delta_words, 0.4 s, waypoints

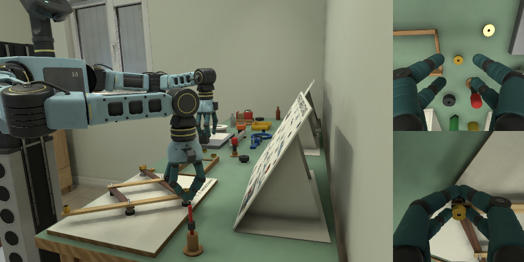R -39 283 651, 0 100 0, -97 0 -24, 0, tips 19 -4 130, 19 6 131, -19 17 131, -19 -16 131. L 31 234 1117, -1 100 0, 42 0 91, 36, tips 19 26 131, 19 -26 131, -19 -26 131, -19 26 131. Base. Camera 326, -1 20 98, 100 5 0

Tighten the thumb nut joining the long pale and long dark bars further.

R left 7 cw 21 open 1t500512494i500482490m500481492r500518492 Lt500500500i500501500m500500500r500501501 B500500500
